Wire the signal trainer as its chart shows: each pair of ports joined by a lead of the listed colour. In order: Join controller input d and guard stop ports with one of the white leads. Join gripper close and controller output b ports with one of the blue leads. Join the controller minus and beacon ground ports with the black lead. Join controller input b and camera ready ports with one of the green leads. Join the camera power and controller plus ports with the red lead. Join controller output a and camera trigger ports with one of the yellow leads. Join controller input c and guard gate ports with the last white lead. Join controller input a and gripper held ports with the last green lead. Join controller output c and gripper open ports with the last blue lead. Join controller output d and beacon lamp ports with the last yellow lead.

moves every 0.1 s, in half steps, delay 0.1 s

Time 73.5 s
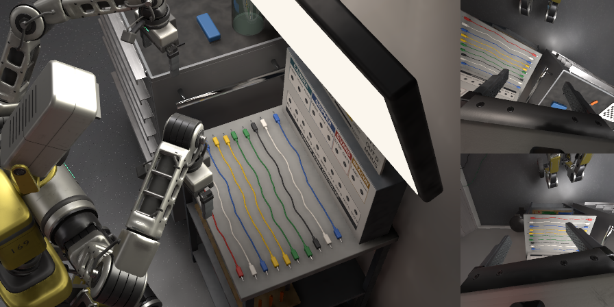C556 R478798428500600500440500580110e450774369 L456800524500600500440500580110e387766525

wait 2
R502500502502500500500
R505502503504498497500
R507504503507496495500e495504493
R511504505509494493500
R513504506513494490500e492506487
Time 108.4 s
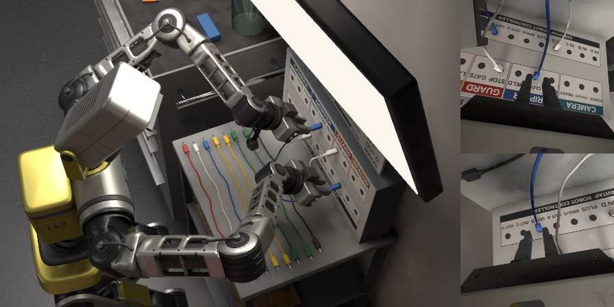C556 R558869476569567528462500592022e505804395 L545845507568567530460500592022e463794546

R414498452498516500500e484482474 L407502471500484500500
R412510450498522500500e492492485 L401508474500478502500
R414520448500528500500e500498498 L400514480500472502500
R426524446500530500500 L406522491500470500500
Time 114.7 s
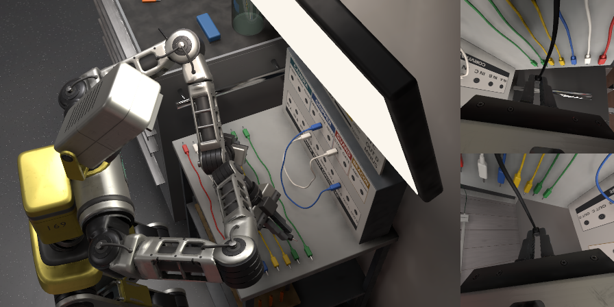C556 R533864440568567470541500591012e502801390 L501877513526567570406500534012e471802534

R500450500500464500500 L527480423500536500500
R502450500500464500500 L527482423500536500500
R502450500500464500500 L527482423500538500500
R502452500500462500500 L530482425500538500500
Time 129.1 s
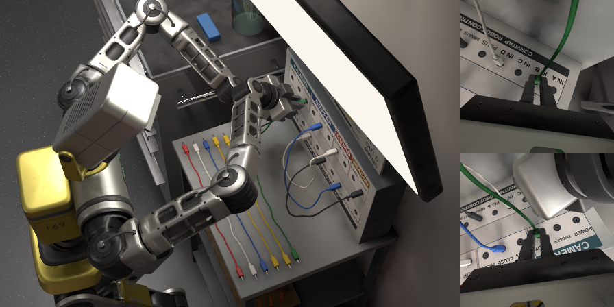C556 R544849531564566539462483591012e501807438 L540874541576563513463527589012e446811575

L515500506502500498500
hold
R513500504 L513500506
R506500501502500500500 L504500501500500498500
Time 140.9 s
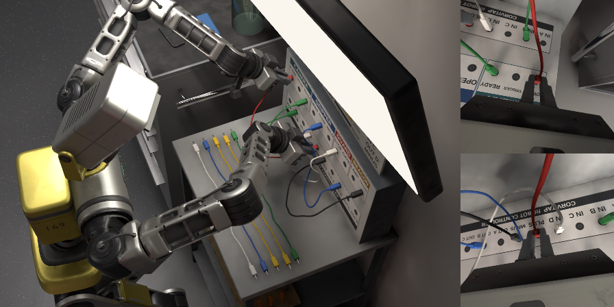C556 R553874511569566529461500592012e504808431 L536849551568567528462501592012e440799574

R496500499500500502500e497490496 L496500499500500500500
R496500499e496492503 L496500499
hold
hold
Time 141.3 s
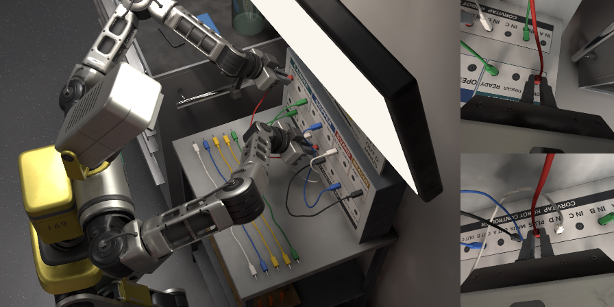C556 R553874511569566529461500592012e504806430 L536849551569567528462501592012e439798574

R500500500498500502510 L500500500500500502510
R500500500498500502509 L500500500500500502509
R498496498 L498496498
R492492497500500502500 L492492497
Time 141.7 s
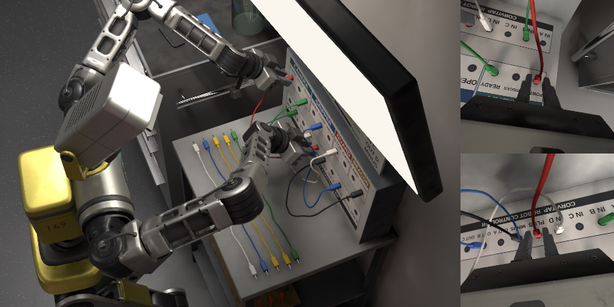C556 R553874511569567529461500592021e504806430 L536849551568567528462500592021e439798574

R478484489 L477486493
R465480481 L462482487
R449476471500504500500 L445482480500498500500
R436478461500506500500 L430486474500494500500
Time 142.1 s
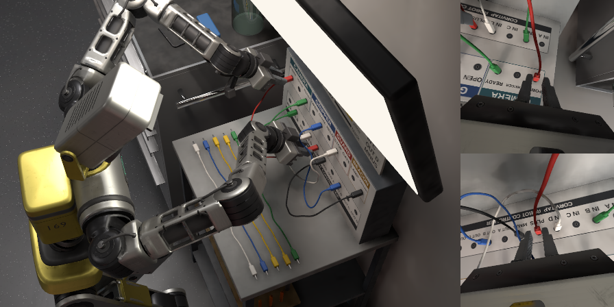C556 R548871508568567529461500592021e504803427 L532846549568567528462500592021e436797575

R423488456500512500500 L417494471500488500500e468480505
R413498456498516500500 L411500470500482500500e476478499
R407510459498522500500 L409508471500478500500e491478491
R409518458500528500500 L411516470500474500500
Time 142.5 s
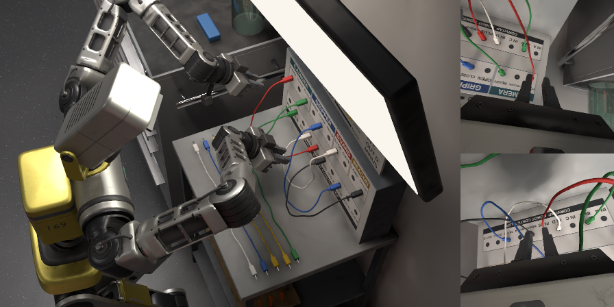C556 R532868499570567524468500595021e501796424 L514845543566567534454500589021e430794576

R419524457500530500500 L421522471500470500500
R435526453498532500500 L432530475500468502500
R464528445498534502500 L451542483500466502500
R491528437500536502500 L470552488500464502500
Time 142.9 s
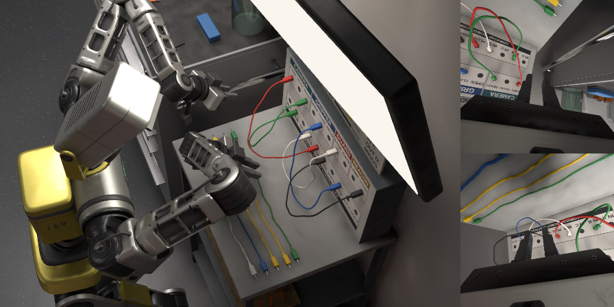C556 R515873489574567508489500599021e499796431 L497849537558567547437501577021e434789572

R514530427500536500500 L487562492500464502500e572508451
R529530423498536500500e511512480 L497570496500464500500e572522453
R536528424500538500500 L500572498500462500500e571534458
R538528424500538500500 L500572498498462500500e563542461
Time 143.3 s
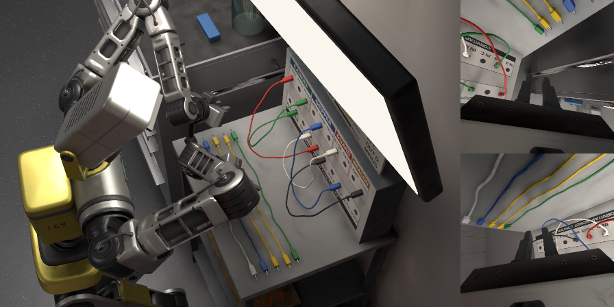C556 R517879474573567488516500599021e501799429 L493862535543567561418500557021e449791562

R535530422500536500500 L502570498498464500500
R536528424500536500500 L500570498500464500500
R536526426498538500500 L500568498500464500500
R532526429498538500500 L500564498500464500500
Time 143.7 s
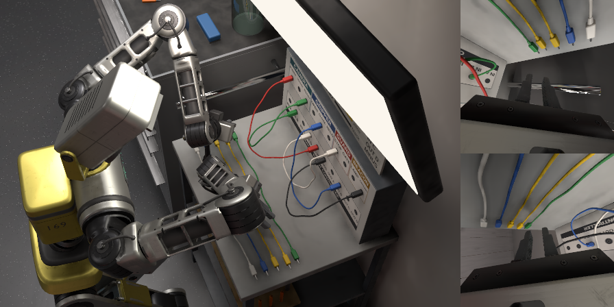C556 R525885457567567468543500590021e505803421 L493878535524567570405500532021e462801554

R528522441500536500500 L502552498500464500500
R522518454500536500500 L502540498500464500500
R514512468500536500500 L502524498498466500500
R507508479500536500500 L502514498498466500500
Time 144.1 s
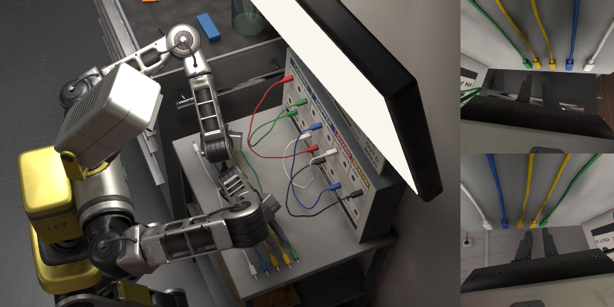C556 R531890444555567450567500574021e507807416 L493889534503567574400500504021e469812549

R506506487500536500500 L502508498500466500500
R507506489500536500500 L502504500500466500500
R505504491500532500500 L500504500500468500500
R503502493500528500500 L500504498500474500500
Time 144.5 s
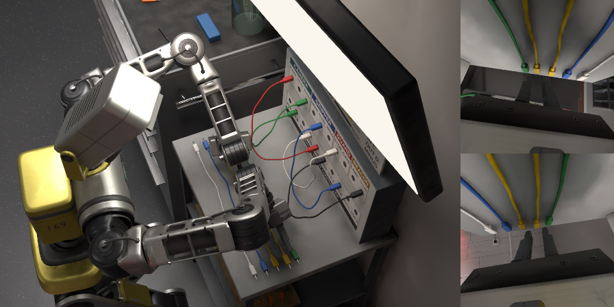C556 R533892440539567437585500553021e508812417 L493892534484567572403500478021e471817547

R503502493500520500500 L502504498500482500500
R503502495500512500500 L502500500500488500500
hold
R500500500
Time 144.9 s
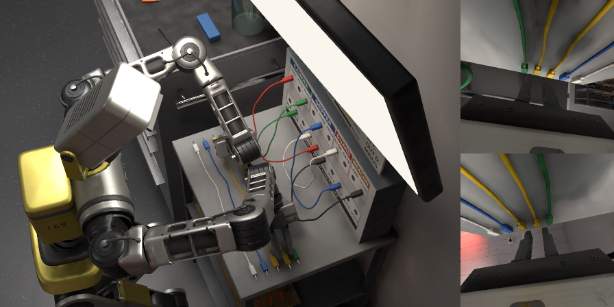C556 R534892439528567431592500539021e509814418 L494892534472567569407500463021e471819546

R500500500500500500500
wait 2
R500502500 L500502502
R500506500500502500500 L500506502
R500512498500504498500 L500514502
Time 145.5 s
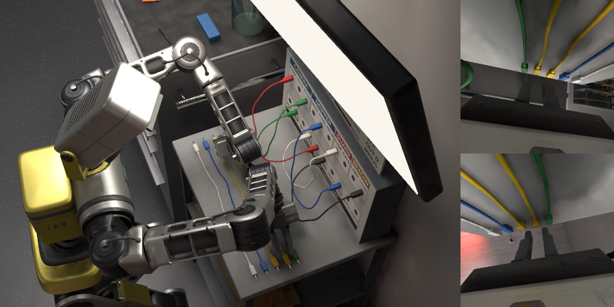C556 R534892439528567431592500538021e509814418 L494892534472567569407500463021e471819546

R500518498 L502520500
R500520500 L502520500
R500518500 L500518500
R500512500
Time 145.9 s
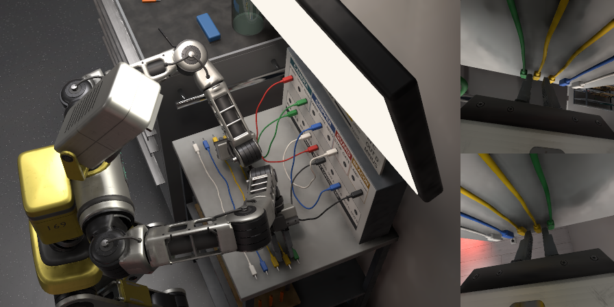C556 R534896439527567431593500536021e509817419 L494896534472567569407500463021e472822545

L500504498
hold
hold
R500500500500500500479 L500502500500500500479
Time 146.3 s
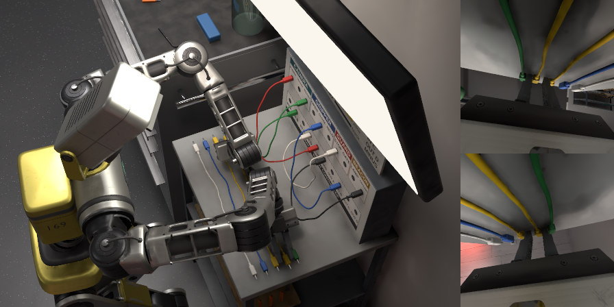C556 R534897439527567431593500537021e509818419 L494897534472567569407500463021e472823545

hold
hold
hold
hold
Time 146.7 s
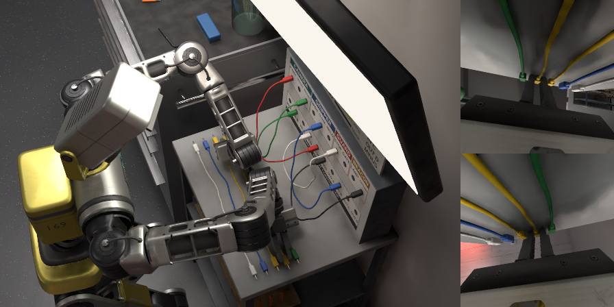C556 R534897439527567431593500536012e509818419 L494897534472567569407500463012e472823545

hold
R498496500 L500498500
R498488500 L498490500
R498478500500498500500 L498478500500502500500
R498470500500494500500 L496466501500506500500
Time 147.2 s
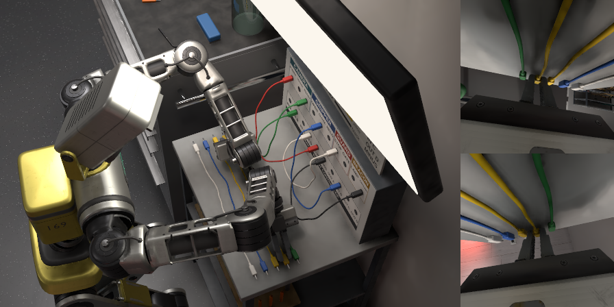C556 R533896439528567431593500537012e509817419 L493896534472567569407500463012e472822546

R496468501500486500500 L496458501500512500500
R496466503500478500500 L498456500500520500500
R497468507498470500500 L500456500500528500500e488452504
R499472510498466500500 L502458500500532500500e487440494
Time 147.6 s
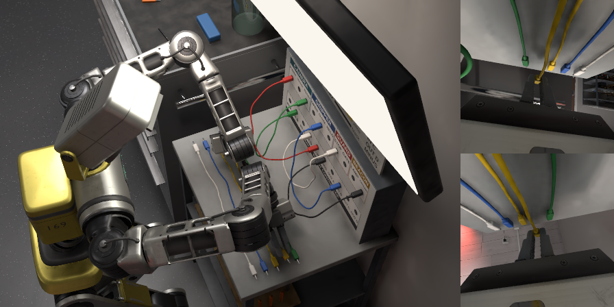C556 R532888439539567436586500552012e508809415 L493886534484567572403500478012e469813548

R498476512500464500500 L502460498502534502500e485442494
R496478515500462500500 L503460493500534502500e484454500
R491478523500462500500 L505458491500534500500
R488480530500464500500 L507458489500536500500
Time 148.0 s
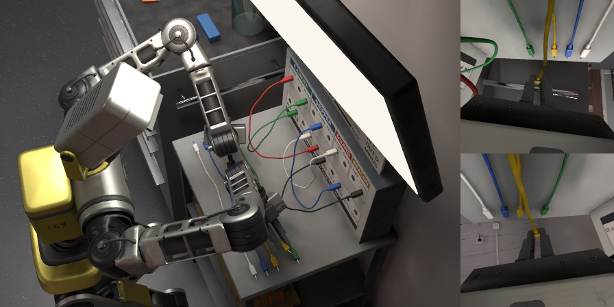C556 R532883442553566448570500571012e506805413 L494878533500567574400500500012e467804547

R485482536500464500500 L506458487500536500500
R480484541500462502500e489476510 L508456485500536500500
R476486546500462502500 L508454485500536500500
R476486546500462500500 L506454485500536500500
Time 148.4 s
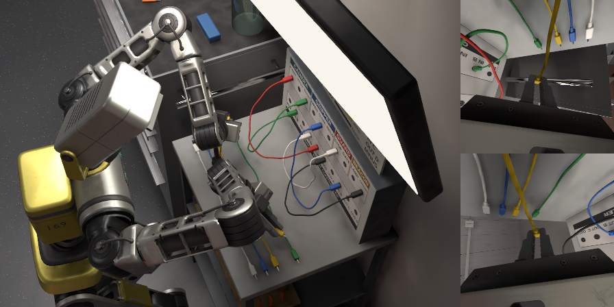C556 R528879451565567465547500588012e504799413 L495868530521567571404500528012e462796549

R476486546500464500500 L506454485500538500500
R477486548500464500500 L508454485500538500500
R477486548500462500500 L508454485500536500500
R477488548500462500500 L508454485500536500500
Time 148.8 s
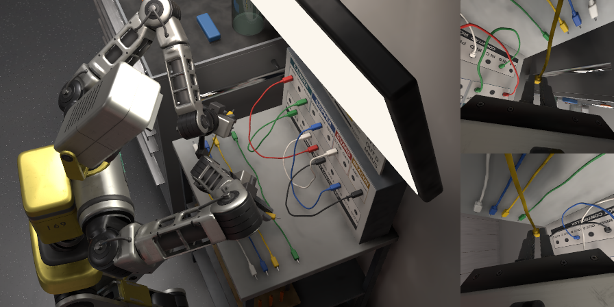C556 R522876462573567487517501599012e502795416 L497857526542567561418500557012e453788554

R486488546500462500500 L512458488500536500500
R500490544500462500500 L521466495500538500500
R524494541502464500500 L535476503500538500500e464514548
R548496540502464500500 L551486515500536500500
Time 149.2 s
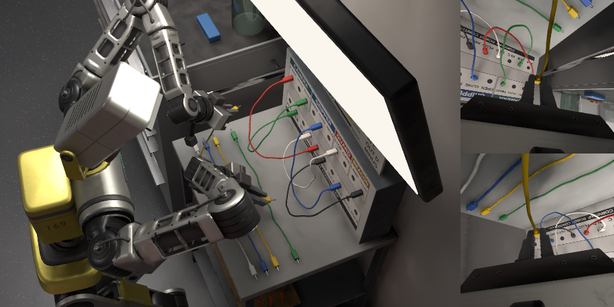C556 R522874472574567508489500599012e501794414 L502849525558567546438500578012e445787562

R566498537500466500500 L564494523500534500500
R578502535500470500500 L573500530500530498500
R584502535500476500500e514530472 L577502533500522498500
R585502532500484500500e516534486 L579502533500516500500
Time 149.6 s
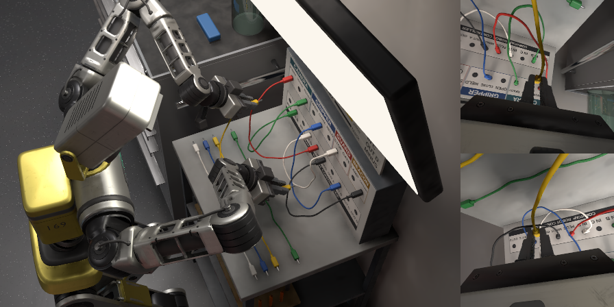C556 R538874481570567525466501594012e503797407 L517849531567567533456500590012e441793571

R579502529500492500500e511524505 L577502529500510500500
R568502527502496500500e506516515 L569502529500506500500
R554502523502496500500e506516515 L552502523
R536500515e507516507 L534502513
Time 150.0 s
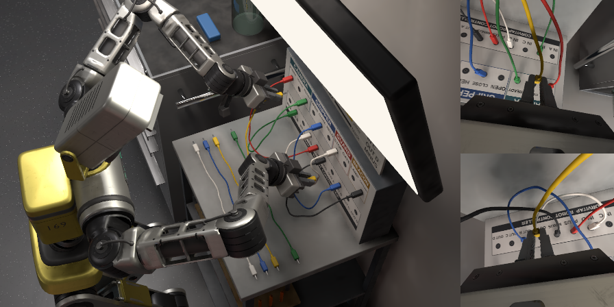C556 R553874486569567528462500592012e505802409 L532849537568567529461500592012e443797570

R517500508e506514501 L519500505
R506500501 L508500503
hold
R500500500
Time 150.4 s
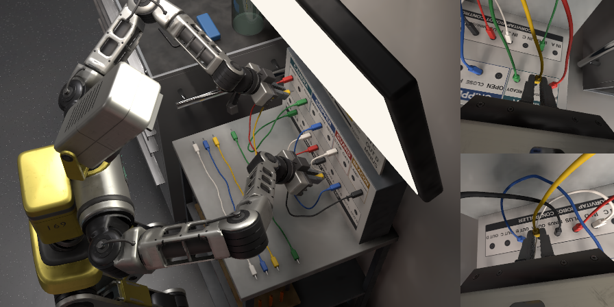C556 R555874487569567529461500592012e506804409 L534849538568567529461500592012e445797570

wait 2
R507500503 L506500501500502498500
R513500508 L513500504
R518500510 L517502508
R519500507 L519502507
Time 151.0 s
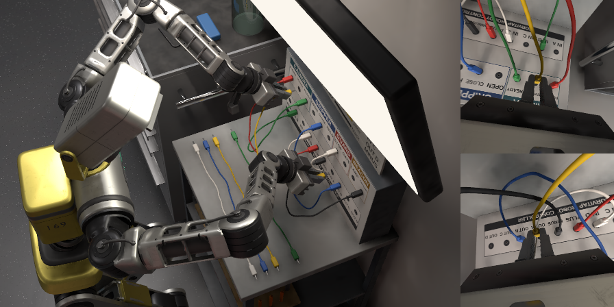C556 R557874488569567529462500592012e506804410 L536849539569566529462500592012e445797570

R519500507 L519500507
R520502509 L519500507500500498500
R526502510500500498500 L526502510501500496500
R528502510 L528502512
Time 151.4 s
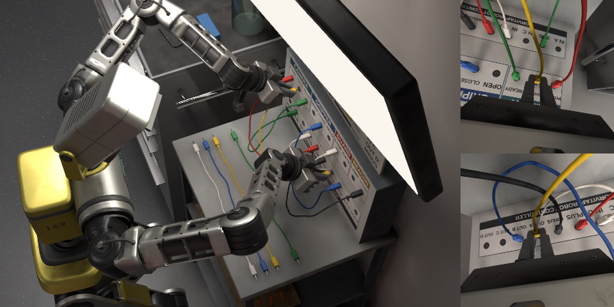C556 R561874490569567528462500592012e506805412 L540849540569566528462501592012e447799569

R526502510501498496500 L524502511
L519502507
hold
hold
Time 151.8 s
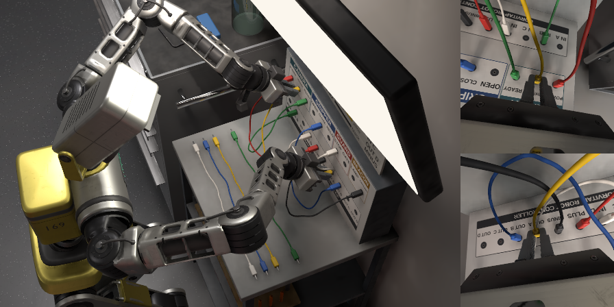C556 R562874490569566528462501592012e507806413 L541849541569566529462500592012e447799569

R507502503500500500500 L504502501500500498500
R498500498500500502500 L496500499500500500500
R496500499 L493500497
R498500498
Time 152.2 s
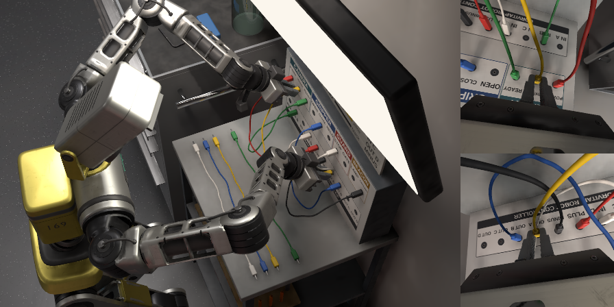C556 R561874490569567528462500592012e507805412 L541849541569566529462500592012e447799569

L496500499498500502500
hold
hold
hold
hold
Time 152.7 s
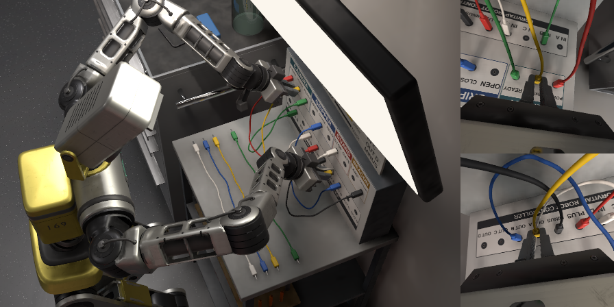C556 R561874490569567529461500592012e507805412 L541849541569566528462500592012e447799569

R492500497 L498500498
R485500494 L500500500
R466500487
R451500479 L502500500
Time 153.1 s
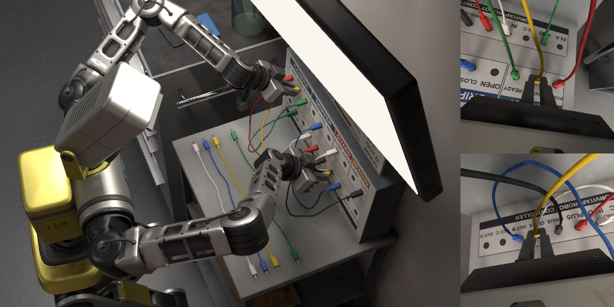C556 R559874489569567528462500592012e506805411 L541849541569567528462500592012e447799569

R434500473
R423498467
R432490461e487476464
R456480460
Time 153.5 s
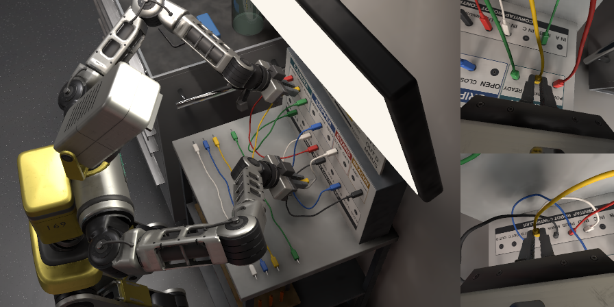C556 R544874482569567529461500592012e505802405 L541849541569567529461500592012e447799569

R502476473
R548478493
R573488516
R573502530
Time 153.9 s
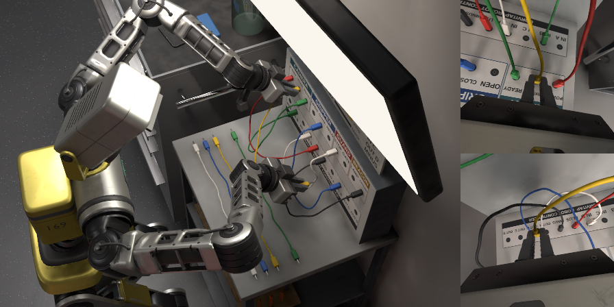C556 R547869479569567528462500592012e503799399 L541849541569567529461500592012e447799569

R549516535
R521524535
R504522528
R497516519
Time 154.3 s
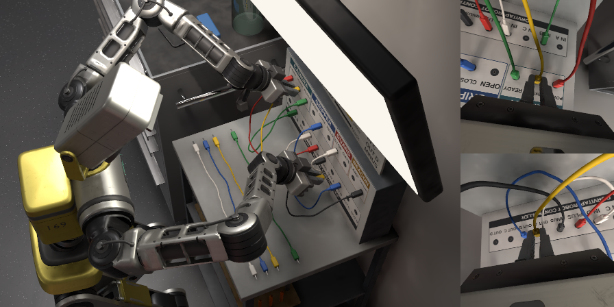C556 R556873486569567528462500592012e505802406 L541849541569567529461500592012e447799569

R497510508
hold
hold
hold
R507500505
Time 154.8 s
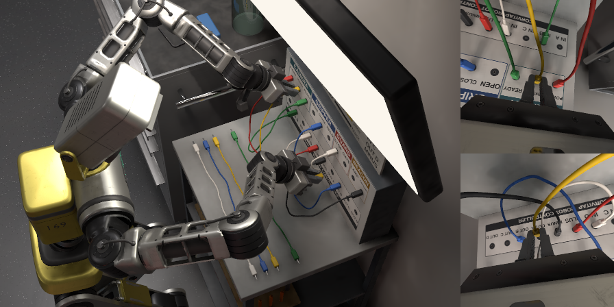C556 R555874488569567528462500592012e506804409 L541849541569567529461500592012e447799569

R515500508500498500500
R519500507
R519500507
R519500507502500500500
